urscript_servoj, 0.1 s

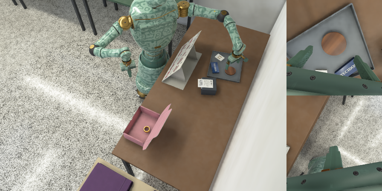R joints 62 66 -43 129 115 -123 95, 447 -310 167, 26 0 -97, 0 -100 1, 0. L joints 102 60 -104 66 124 -94 48, 551 505 88, 0 0 -100, 27 -96 0, 106. Torso joints 259. Base. Camera 1595 -401 1715, -52 8 -85, 27 96 -7
servoj([1.0853, 1.1595, -0.7418, 2.2515, 2.0140, -2.1457, 1.6610]) # right
rq_move(255) # right
servoj([1.7792, 1.0558, -1.8140, 1.1479, 2.1641, -1.6323, 0.8430]) # left
rq_move(9) # left
set_torso([0.259])
set_base([0.000, 0.000, 0.0000])

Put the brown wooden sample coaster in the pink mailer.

servoj([1.7563, 1.0504, -1.8122, 1.1369, 2.1531, -1.6057, 0.8271]) # left
